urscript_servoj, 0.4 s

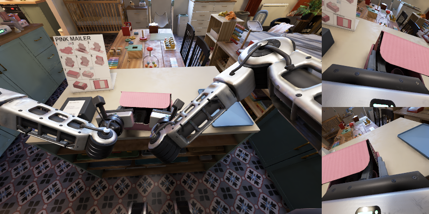R joints 90 6 -125 122 22 -111 140, 422 -46 123, 91 -15 -38, -20 -98 -7, 16. L joints 86 38 -127 134 -6 -92 122, 439 137 121, 92 -2 -38, 1 -100 7, 2. Torso joints 446. Base. Camera 118 -3 477, 66 -2 -75, -3 -100 0
servoj([1.5687, 0.0969, -2.1801, 2.1321, 0.3787, -1.9344, 2.4430]) # right
rq_move(218) # right
servoj([1.4990, 0.6704, -2.2148, 2.3391, -0.1126, -1.5978, 2.1239]) # left
rq_move(250) # left
set_torso([0.446])
set_base([0.000, 0.000, 0.0000])

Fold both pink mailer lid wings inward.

servoj([1.5750, 0.0608, -2.1829, 2.1843, 0.4179, -1.9980, 2.4868]) # right
rq_move(217) # right
servoj([1.4938, 0.6704, -2.2172, 2.3372, -0.1199, -1.5970, 2.1254]) # left
rq_move(255) # left
set_torso([0.448])
set_base([0.000, 0.000, 0.0001])
